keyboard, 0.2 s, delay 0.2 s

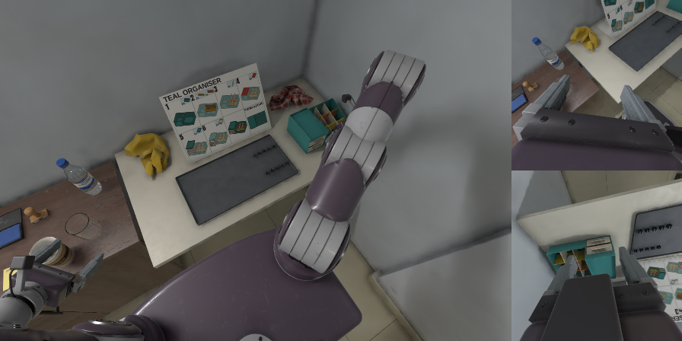R 311 737 586, -14 96 25, -87 0 -49, 80. L -433 617 136, 4 63 78, 93 27 -26, 94. Base. Head -30 59. Camera 921, 0 86 51, 100 0 0

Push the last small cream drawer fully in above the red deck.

esc
